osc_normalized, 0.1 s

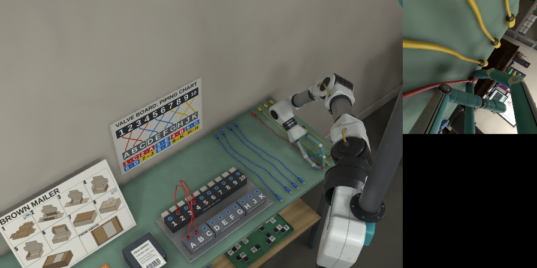R 97 -559 4, -74 46 -49, -42 26 87, 39, tips 0 53 155, 11 6 201, -11 6 201. Base. Camera 153 752 1565, 23 -63 -74, -95 -32 -2

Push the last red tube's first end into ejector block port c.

[0.007, -0.010, 0.083, -0.023, -0.036, 0.000, 0.75, 0.000, 0.000, 0.000, 0.000, 0.000, 0.000, 0.000, 0.000, 0.000, 0.000, 0.000, 0.000]
